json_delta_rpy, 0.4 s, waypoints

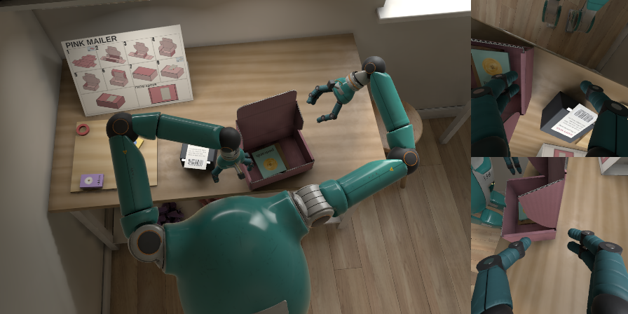R 415 -395 972, 0 70 -72, 100 1 0, 58, tips 0 -38 145, 12 37 147, -12 37 147. L 297 -62 914, 0 -1 -100, -16 99 -1, 99, tips 0 59 146, 12 -57 146, -12 -57 146. Base. Camera -302 57 2286, 43 -9 -90, -27 -96 -3

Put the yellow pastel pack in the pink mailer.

{"right": {"position": {"x": 0.1, "y": 0.1, "z": 0.2}, "rotation": {"roll": -0.1, "pitch": 0.0, "yaw": 0.0}, "thumb": {"thumb_x": 0.0, "thumb_y": 0.3, "thumb_z": 0.0}, "index": {"index_x": 0.0, "index_y": -0.2, "index_z": -0.2}, "middle": {"middle_x": 0.0, "middle_y": 0.6, "middle_z": 0.6}}, "left": {"position": {"x": 47.1, "y": 86.4, "z": -6.7}, "rotation": {"roll": 0.5, "pitch": 0.3, "yaw": 8.5}, "grip": 0.73, "thumb": {"thumb_x": 0.0, "thumb_y": -3.0, "thumb_z": 0.0}, "index": {"index_x": 0.0, "index_y": 4.3, "index_z": 0.0}, "middle": {"middle_x": 0.0, "middle_y": 4.4, "middle_z": 0.0}}, "base": {"forward": -0.2, "left": 0.0, "turn_left": 0.0}}
